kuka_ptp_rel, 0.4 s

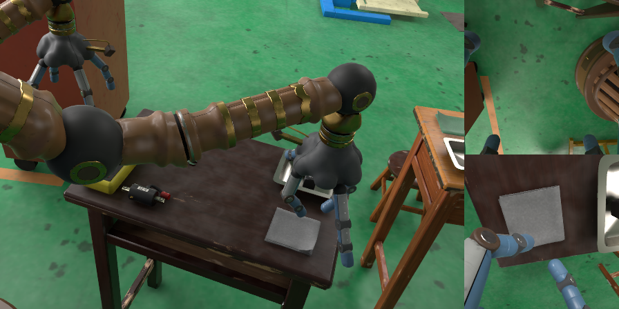R joints 9 40 15 64 -8 -100 3, 792 -446 831, 4 1 -100, 91 -42 3, 34, tips 0 -27 178, 146 0 158, 0 26 179, -140 0 163. L joints -8 9 6 106 -1 -115 92, 588 215 806, 0 0 -100, 0 -100 0, 195, tips 0 110 179, 110 0 179, 0 -110 179, -110 0 179. Torso joints 408. Camera 212 -771 1460, 55 55 -63, 76 -65 10

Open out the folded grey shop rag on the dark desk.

R: PTP_REL {A1 2.79, A2 -2.05, A3 -1.75, A4 2.90, A5 0.75, A6 -2.40, A7 -10.61}
R: GRIP(34.7)
